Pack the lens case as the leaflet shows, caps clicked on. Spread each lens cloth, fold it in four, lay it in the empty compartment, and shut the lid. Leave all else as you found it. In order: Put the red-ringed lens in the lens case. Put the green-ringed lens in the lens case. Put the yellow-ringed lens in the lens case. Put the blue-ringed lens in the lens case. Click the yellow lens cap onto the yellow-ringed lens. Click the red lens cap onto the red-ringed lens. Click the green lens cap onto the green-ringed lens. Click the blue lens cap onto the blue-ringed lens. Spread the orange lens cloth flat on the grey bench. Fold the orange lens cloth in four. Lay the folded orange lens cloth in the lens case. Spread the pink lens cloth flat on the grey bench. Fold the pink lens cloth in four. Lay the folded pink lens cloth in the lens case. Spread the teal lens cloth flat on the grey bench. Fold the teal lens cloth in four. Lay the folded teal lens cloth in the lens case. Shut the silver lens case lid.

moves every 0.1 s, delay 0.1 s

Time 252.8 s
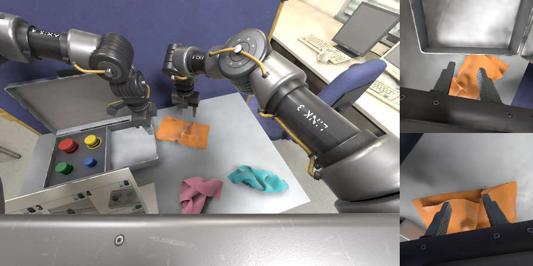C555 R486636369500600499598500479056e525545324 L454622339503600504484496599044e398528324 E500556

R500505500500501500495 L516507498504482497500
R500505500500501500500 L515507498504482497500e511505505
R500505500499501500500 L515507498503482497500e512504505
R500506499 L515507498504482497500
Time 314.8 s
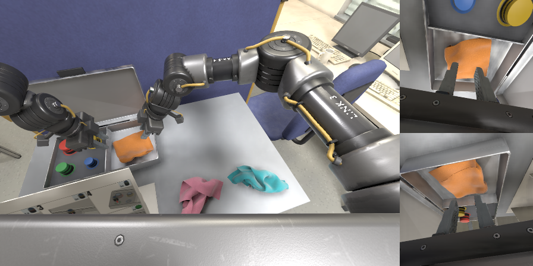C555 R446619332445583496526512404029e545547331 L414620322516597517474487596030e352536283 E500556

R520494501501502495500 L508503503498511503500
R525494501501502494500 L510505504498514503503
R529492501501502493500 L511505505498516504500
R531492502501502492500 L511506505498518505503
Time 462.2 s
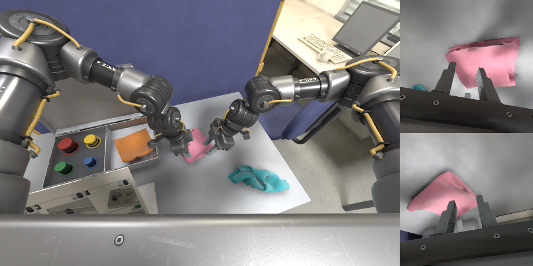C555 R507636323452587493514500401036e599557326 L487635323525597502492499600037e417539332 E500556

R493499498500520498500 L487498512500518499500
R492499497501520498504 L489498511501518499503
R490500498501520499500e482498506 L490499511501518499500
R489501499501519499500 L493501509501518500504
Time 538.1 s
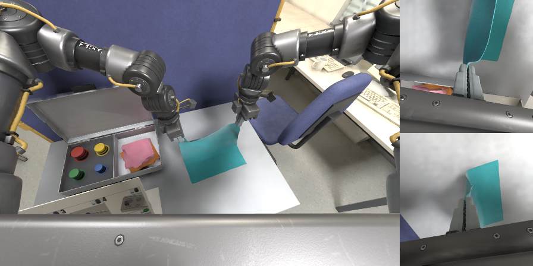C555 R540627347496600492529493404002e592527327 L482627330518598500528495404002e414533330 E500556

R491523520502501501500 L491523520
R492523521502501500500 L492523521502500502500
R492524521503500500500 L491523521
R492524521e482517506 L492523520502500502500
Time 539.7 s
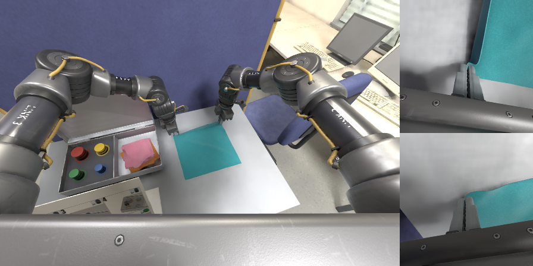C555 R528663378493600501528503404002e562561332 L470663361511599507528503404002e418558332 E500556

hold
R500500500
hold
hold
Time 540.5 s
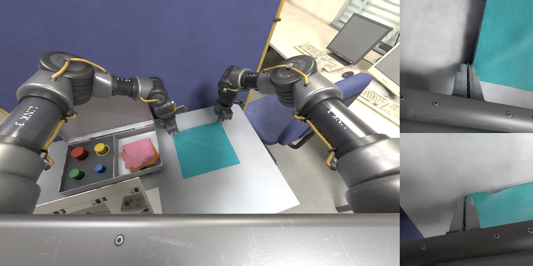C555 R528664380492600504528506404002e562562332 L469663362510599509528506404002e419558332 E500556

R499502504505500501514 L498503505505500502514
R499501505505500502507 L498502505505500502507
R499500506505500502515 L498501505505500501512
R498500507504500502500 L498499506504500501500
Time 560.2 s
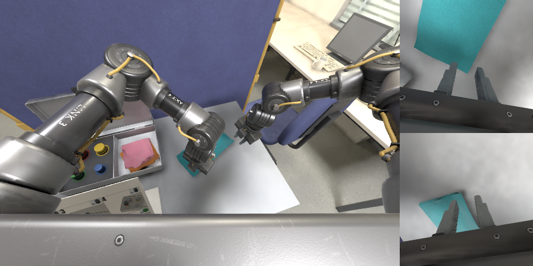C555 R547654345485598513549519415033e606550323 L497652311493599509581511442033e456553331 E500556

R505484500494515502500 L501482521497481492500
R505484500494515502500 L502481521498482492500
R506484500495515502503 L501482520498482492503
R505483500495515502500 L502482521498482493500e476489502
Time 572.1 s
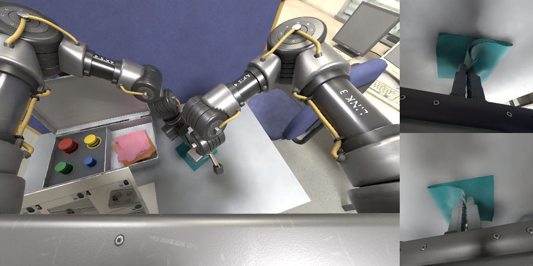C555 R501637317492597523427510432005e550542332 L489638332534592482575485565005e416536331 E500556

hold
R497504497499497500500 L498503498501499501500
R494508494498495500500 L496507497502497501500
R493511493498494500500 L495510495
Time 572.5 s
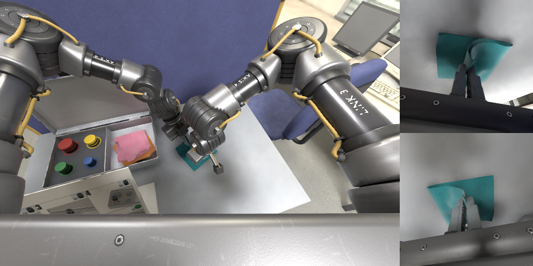C555 R500638317492597522428509431005e550544332 L488638331534593483574485565005e416537331 E500556

R493510493498495501500 L494510495
R494508494498496502500 L494508495499499501500
R495506495498498502515 L495506495499500502515
R495504495499499501511 L495504495499500502511
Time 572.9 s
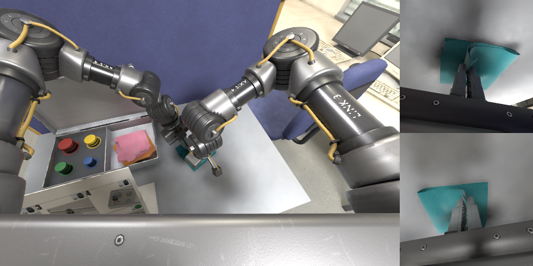C555 R498642314489598519432507427005e550547332 L487642330534593485573485567005e414539331 E500556

R494503493499498501523 L494503494498500502523
R492502492498497501500 L492502492497500503500
R491502490497497502514 L490502491496500505514
R491502490497498503500 L490502491496500505500
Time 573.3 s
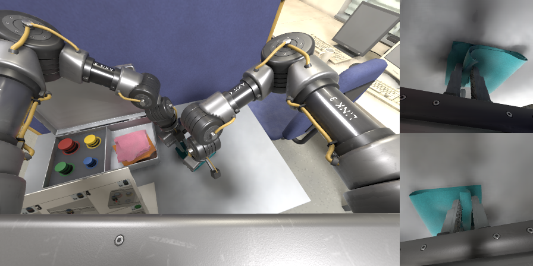C555 R495643312487598517434504425027e549549332 L484643327531593482573489567017e414539331 E500556

R491502490498498503500 L491502492496500504500
R491501491498498502500 L491501492496500504500
R491501492498499501500 L491500492496500504500
R492500493498499501500 L491500492
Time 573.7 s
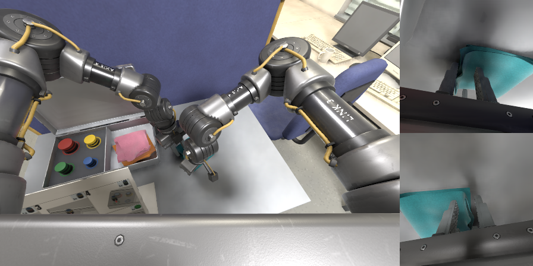C555 R492644308484598513436500423030e548551332 L480644324525594477574497568030e414539331 E500556

R493498493498499502500 L493499493
R494494494 L494495495
R496489496 L496489496
R499483499500499500500 L499483499
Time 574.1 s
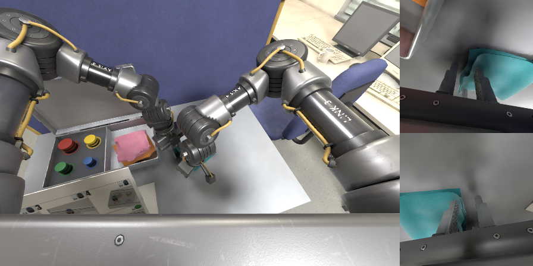C555 R489643306482598510437496422030e547551331 L477642321523594475574500568030e413537330 E500556

R502480502e502479500 L502480501e498492497
R502485502 L504485502e501489499
Le502493500
L501498500
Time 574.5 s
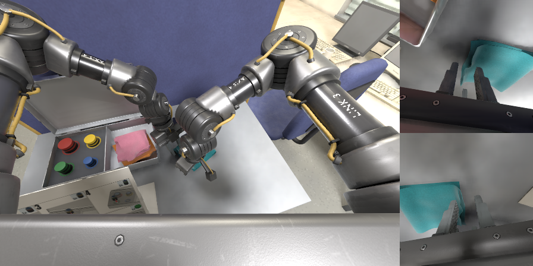C555 R489636306482598510438497422030e547545331 L478636322523594475574500568030e412533330 E500556

hold
hold
R502501502502501501505 L501500502500500500505
R504502503505501502515 L502499503501501500514
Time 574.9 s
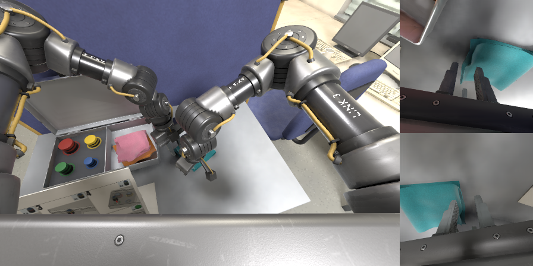C555 R489637306482598510438497422030e547545331 L478637321523594475574500568030e412533330 E500556

R507503505508502503500 L504499505502502500500
R508504506510502503514 L504499506502502499506
R507507507510502503500 L504499506502502499500
R506510505509501503500 L503499504502502499500
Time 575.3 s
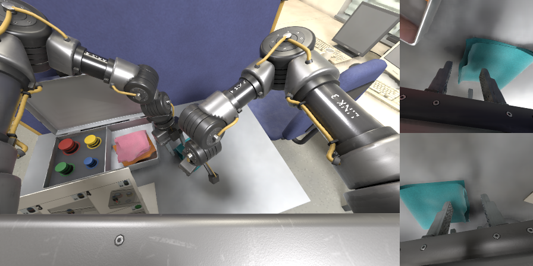C555 R492638308479595521436503423052e546547331 L479636324523594477575498566050e413533330 E500556

R504513503506501502500 L502499503
R503515501
R501513500
R500510500
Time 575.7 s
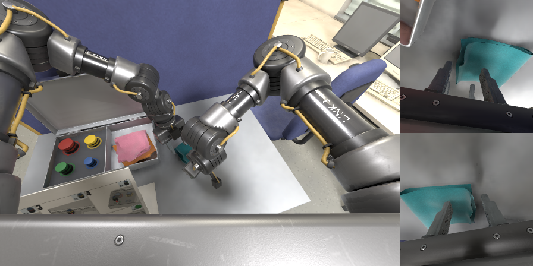C555 R493643309477593528435506424052e545551331 L480636325523595478576497565050e414533330 E500556

R500507500
R500507500 L500500500
R500506500
R500504500500500500494
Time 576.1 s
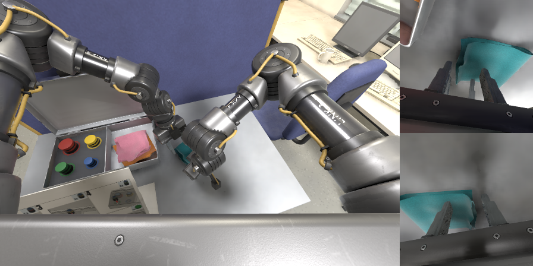C555 R493646309477593528435506424052e546554331 L480636325523595478576497565050e414533330 E500556

R501502501
R502500502501500500493
R502500502501500499500
R502500502501500499494
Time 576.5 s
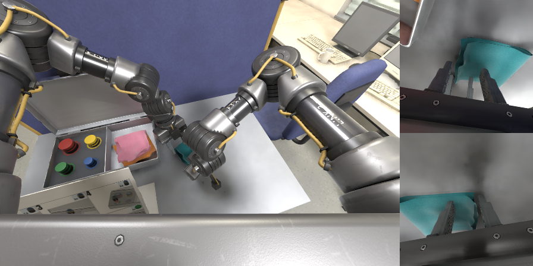C555 R493647310477593528435507424041e546555331 L480636325523595478576497565050e414533330 E500556

R502500502
R503499503501500499492
R503499503
R503500503500500500496
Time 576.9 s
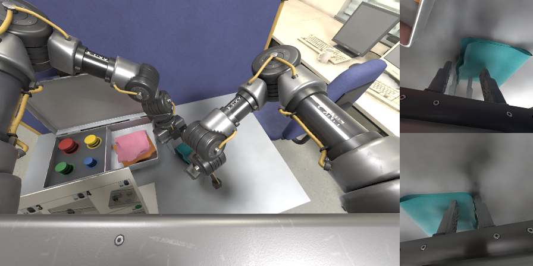C555 R494647311478593529435509424027e546554331 L480636325523595478576497565050e414533330 E500556

R502500503500500500500
R502500503500500500494
R502500503
R503500503500500500494
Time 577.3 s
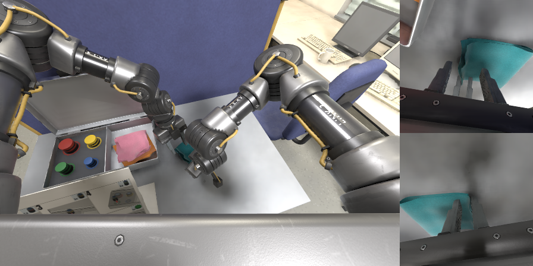C555 R495647312478593529435509424018e548555331 L480636325523595478576497565050e414533330 E500556

hold
R502500502500500500495
R502500503
R503501503500500500495
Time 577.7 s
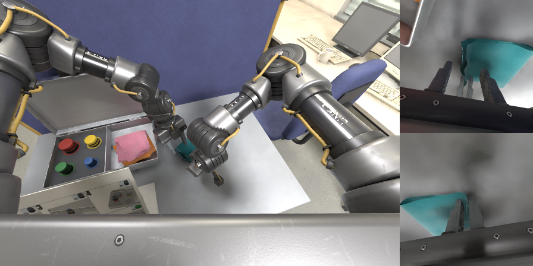C555 R496647313478593530435509424009e550554332 L480636325523595478576497565050e414533330 E500556

R503500503500500500495
R503501502
R502499501
R501498501
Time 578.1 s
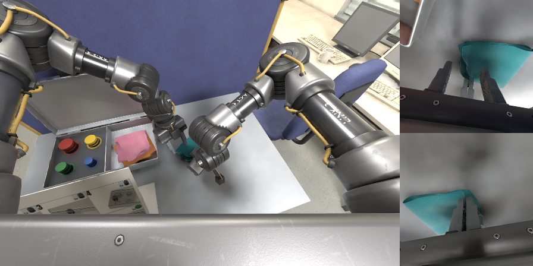C555 R497646314478593530435509424003e551554332 L480636325523595478576497565050e414533330 E500556

R501496501
R501494501
R502490502
R503487502
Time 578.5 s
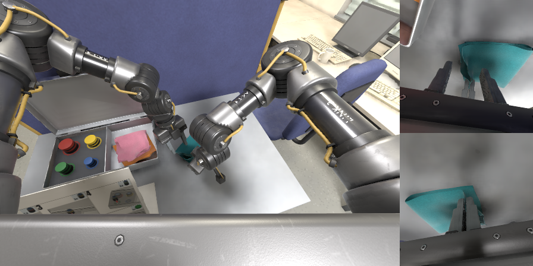C555 R497644314478593530435509424003e552552332 L480636325523595478576497565050e414533330 E500556

R503486503
R503486502
R503489502
R503492502
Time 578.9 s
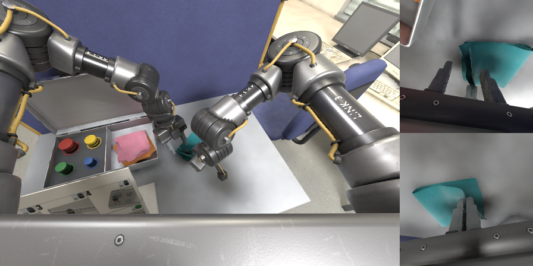C555 R498639315478593530435509424003e553547332 L480636325523595478576497565050e414533330 E500556

hold
R500498501
hold
hold
L500500499500499500486
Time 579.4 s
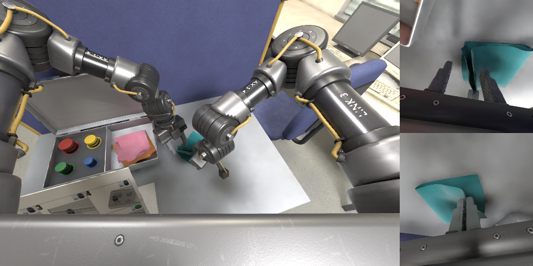C555 R499638316478593530435509424003e554546332 L480636325523595478576497565050e414533330 E500556

L500497498501498501500
L499494495502496501472
R501499501 L497494491502494501500
R502497502 L494497487502493502487
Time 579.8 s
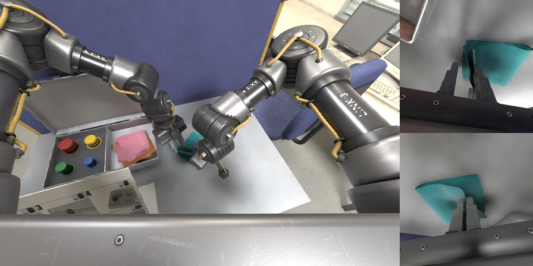C555 R499638316478593529435509424003e554546332 L479635323523595481573496569022e413531330 E500556

R504495504 L495504487502493502500
R505494506 L497511490502494502500
R506494507 L499518494501495502500
R505494507e510490500 L501520498501496502503
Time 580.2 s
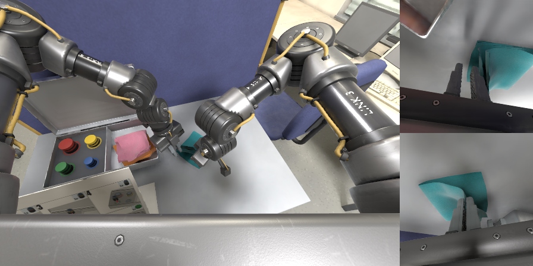C555 R501636318478593530435509424003e557544333 L478638319522596485567496574016e412534330 E500556

R504495505e508493500 L503520501502498502500
R503496503e505495500 L504518502502499502514
L505513505e509514503
R501499501 L507508507500500500512
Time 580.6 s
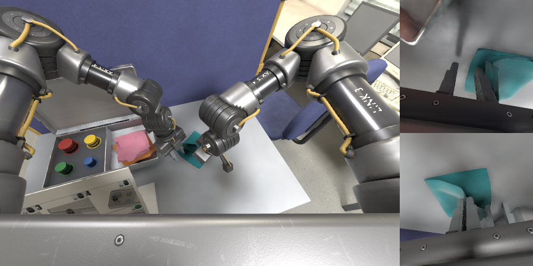C555 R502634319478593530435509424003e560541333 L479645320520597487565497576030e416539332 E500556

L507503510501500499500
L506501509502500499507
L506501508
L506500506501500499500
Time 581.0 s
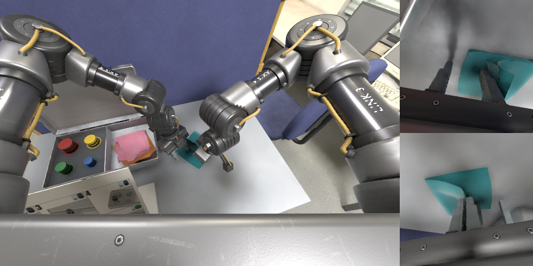C555 R502634320478593529435509424003e560541333 L481646323521597488565495576049e417541332 E500556

L504500504
hold
hold
hold
L500502500
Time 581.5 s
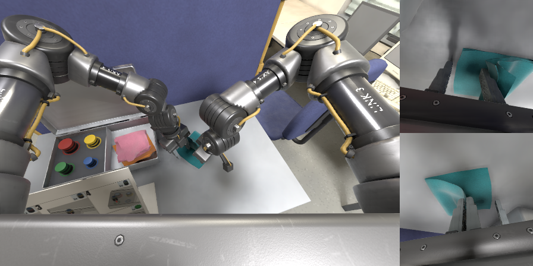C555 R502634320478593530435509424003e560541333 L483646324522597489565494576049e418541332 E500556

L500505500
L500506500
L500505500500500500494
L501503501
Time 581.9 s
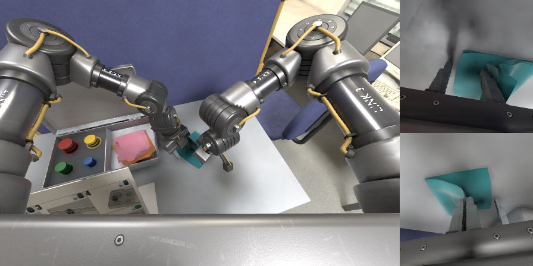C555 R502634320478593530435509424003e560541333 L483647324522597489565494576049e418543332 E500556

L502502502501500500489
L503502503501500499500
L503502504501500499492
L503502504502500498490
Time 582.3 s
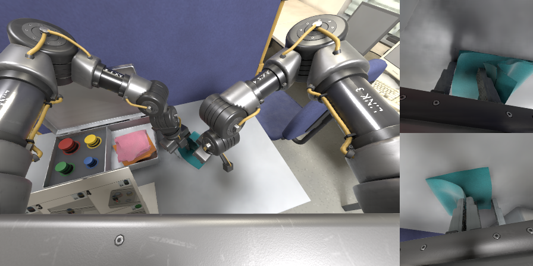C555 R502634320478593530435509424003e560541333 L483647325522597489565494575032e419543332 E500556

L503502503502500498495
L503502503
L504502504501500499494
L504501504
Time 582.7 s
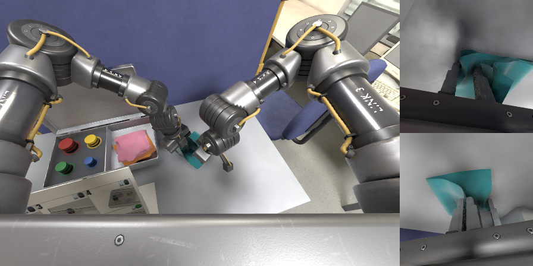C555 R502634320478593530435509424003e560541333 L484648326523597491565492575020e418543333 E500556

L504501503500500500494
L503501503
L502501502500500500495
L502501502
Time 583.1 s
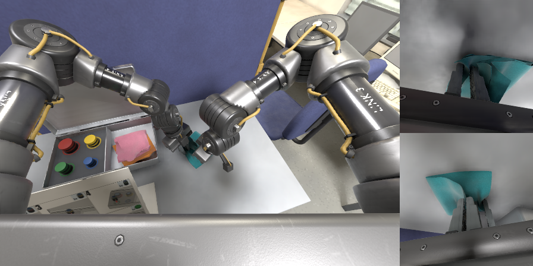C555 R502634320478593530435509424003e560541333 L485647327523597491565492575010e419543332 E500556

L502501503500500500497
L502500503
L502500503
hold
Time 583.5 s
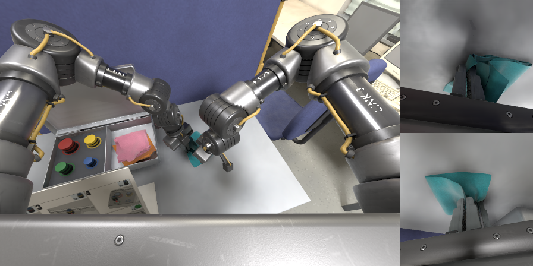C555 R502634320478593530435509424003e560541333 L486647328523597491565491575004e420543332 E500556

L501499501500500500495
hold
L500498500
L500496500
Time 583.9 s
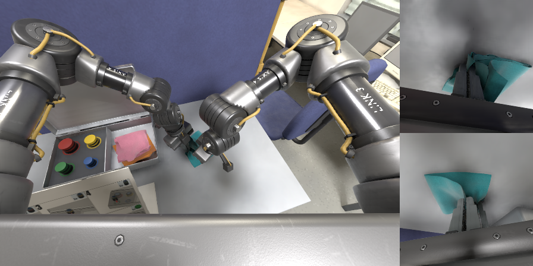C555 R502634320478593530435509424003e560541333 L486647329523597491565491575002e420543332 E500556

L501493501
L501489502
L502487502
L502486502
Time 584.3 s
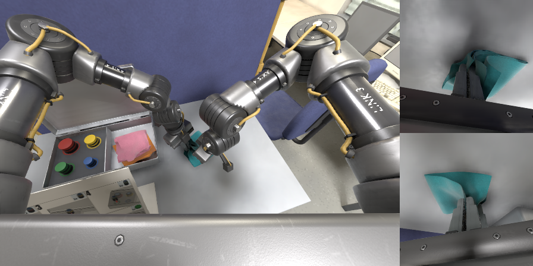C555 R502634320478593530435509424003e560541333 L487643329523597491565491575002e420540332 E500556

L502486501e501487499
L502487502e501487499
L502490502
L501495501
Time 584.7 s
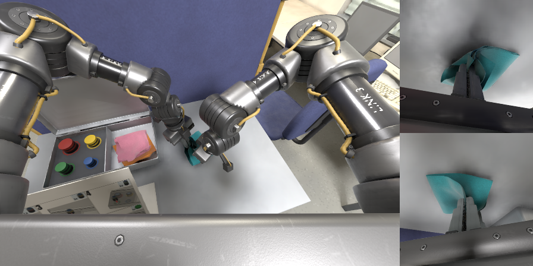C555 R502634320478593530435509424003e560541333 L487639330523597491565491575002e420537332 E500556

hold
hold
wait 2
R499502498 L499499498499500500500
R498503497 L497500497498500500500
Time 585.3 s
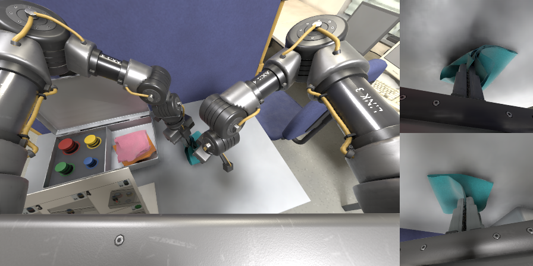C555 R502634320478593530435509424003e559542333 L487638330523597491565492575002e420536332 E500556

R496506495 L495500496497500500500
R495507494 L494501494496500500500
R494508493 L493501493496500500500
R494508493 L493501493496500500500
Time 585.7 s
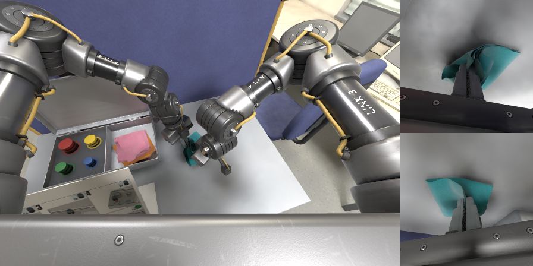C555 R500636317478593529435509424003e556544333 L485638328523596486565495576002e418536331 E500556

R494509494 L493500493496500500500
R494509494 L493500493495500500500
R496507495 L495500495
R497504497 L497500497498500500500
